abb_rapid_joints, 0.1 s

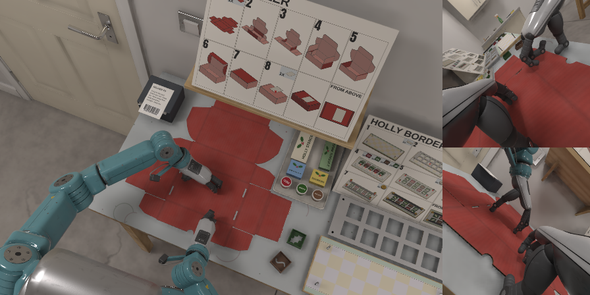R joints 10 16 -56 119 -30 -76 54, 384 -39 869, 29 2 -96, 95 7 29, 30, tips 16 15 108, 16 76 107, 6 44 75. L joints 51 18 -51 72 72 -68 -50, 505 45 876, 1 -1 -100, -11 99 -1, 88, tips 14 5 124, 21 -98 126, 4 -98 125. Torso joints 360. Base. Camera 115 -215 2281, 35 17 -92, 44 -90 0
T_ROB_R: MoveAbsJ [9.6,15.8,-55.8,119.3,-30.2,-76.1,54.2], vmax, fine, tool0;
T_ROB_R: g_MoveTo 30.3;
T_ROB_R: Set_thumb [16.3,14.6,107.9];
T_ROB_R: Set_index [16.2,76.0,107.4];
T_ROB_R: Set_middle [6.1,43.8,74.5];
T_ROB_L: MoveAbsJ [51.2,17.7,-51.3,72.4,72.0,-67.9,-49.9], vmax, fine, tool0;
T_ROB_L: g_MoveTo 88.4;
T_ROB_L: Set_thumb [14.5,5.2,124.1];
T_ROB_L: Set_index [20.9,-98.2,125.6];
T_ROB_L: Set_middle [3.9,-98.0,124.7];
Set_torso [359.8];
Set_base [0.0,0.0,0.0];

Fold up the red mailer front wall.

T_ROB_R: MoveAbsJ [9.2,16.3,-56.4,119.2,-34.6,-73.3,56.3], vmax, fine, tool0;
T_ROB_R: g_MoveTo 14.7;
T_ROB_R: Set_thumb [17.0,20.6,104.9];
T_ROB_R: Set_index [16.2,76.1,107.5];
T_ROB_R: Set_middle [6.1,43.8,74.6];
T_ROB_L: MoveAbsJ [51.0,17.5,-51.4,71.3,72.2,-67.7,-50.8], vmax, fine, tool0;
T_ROB_L: g_MoveTo 88.1;
T_ROB_L: Set_thumb [15.7,4.6,124.4];
T_ROB_L: Set_index [20.9,-97.6,125.9];
T_ROB_L: Set_middle [4.1,-98.9,125.0];
Set_base [0.1,0.0,0.0];
